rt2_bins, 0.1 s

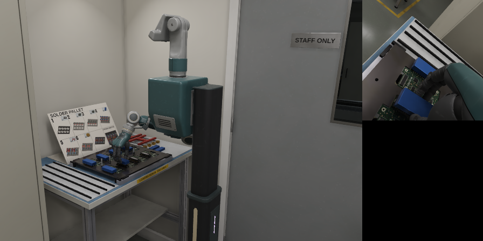R 419 -40 63, 0 0 -100, 0 100 0, 24, tips 15 27 124, 23 66 125, 7 66 125, -10 43 56, -22 42 51. Base. Camera -653 1017 669, 54 -80 -26, -83 -56 2

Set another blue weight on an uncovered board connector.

0 128 128 126 129 128 128 229 128 128 128 128 128 128 128 128 128 128 128 128 128 128 128 128 128 128
